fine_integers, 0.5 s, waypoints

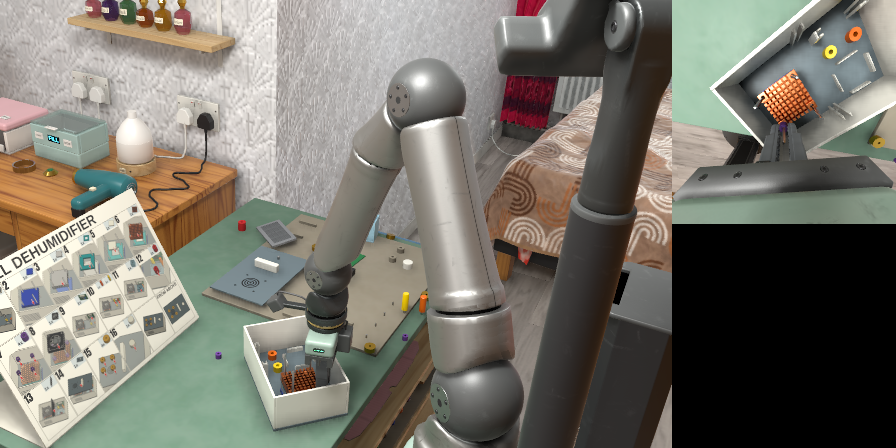R 340 -158 68, 0 0 -100, 30 -95 0, 11. Base. Camera -114 744 921, 39 -79 -47, -88 -46 5
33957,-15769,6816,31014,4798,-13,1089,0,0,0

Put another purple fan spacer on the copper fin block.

34016,-15850,6816,31013,4797,-12,2589,-1,3,0
